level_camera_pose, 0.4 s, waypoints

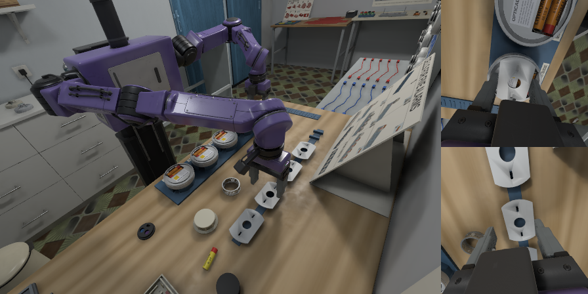R 74 436 359, 0 100 0, 76 0 -65, 70. L 111 425 782, 0 100 0, -78 0 63, 57. Base. Camera 485, -8 62 78, 99 13 0
R519609340500600500576500435070 L528606446500600500422500563057 B500500500

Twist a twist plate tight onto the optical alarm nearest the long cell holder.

L528606446500600500422500563071
